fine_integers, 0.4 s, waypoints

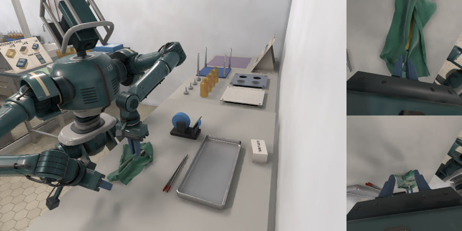R 416 -247 931, -15 55 -82, -96 -27 0, 50. L 370 -62 921, 1 0 -100, -98 -21 0, 10. Base. Camera 933 -485 1440, -57 67 -48, 77 63 -5
41560,-24733,93113,-21484,16342,6636,5034,37042,-6206,92103,-24470,19670,-78,972,0,0,0

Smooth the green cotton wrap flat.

41576,-24745,93043,-21484,16342,6637,5034,37648,-5971,93591,-23512,21436,-115,1272,3,-1,0
